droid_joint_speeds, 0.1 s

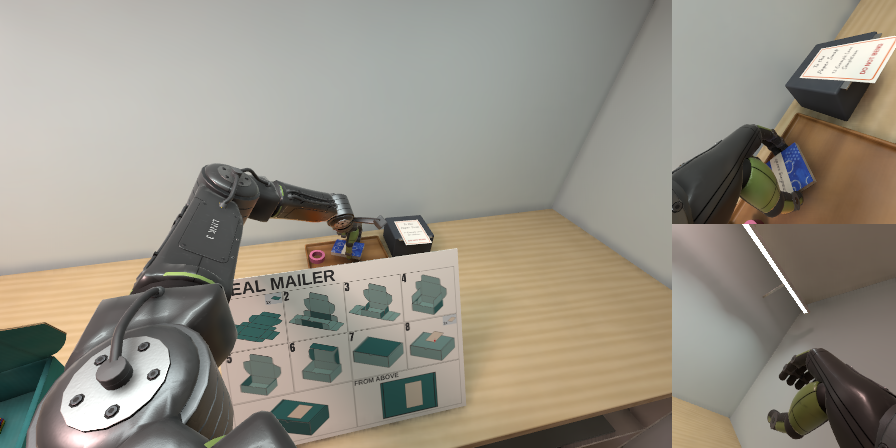R joints 57 114 -68 121 45 40 51, 398 -338 1238, 69 58 -43, 33 27 90, 44, tips 14 17 124, 21 77 125, 4 77 125, -12 77 122, -27 80 109. L joints 90 60 -123 65 69 -33 58, 566 547 879, 0 0 -100, -85 -53 0, 59, tips 16 -10 124, 23 -84 125, 7 -84 125, -10 -42 56, -22 -42 51. Torso joints 470. Base. Head 49 36. Camera 80 66 1455, 54 61 -58, 75 -66 0

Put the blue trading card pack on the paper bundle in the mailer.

[0.00, 0.00, 0.00, 0.00, 0.00, 0.00, 0.00, 0.53, 0.000, 0.000, 0.000, 0.000, 0.000, 0.000, 0.000, 0.000, 0.000, 0.000, 0.000, 0.000, 0.000, 0.000, 0.000, 0.17, 0.13, 0.03, 0.25, -0.12, -0.19, 0.05, 0.54, 0.000, 0.000, 0.000, 0.000, 0.000, 0.000, 0.000, 0.000, 0.000, 0.000, 0.000, 0.000, 0.000, 0.000, 0.000, 0.000, 0.000, 0.000, 0.00, 0.00, 0.00]
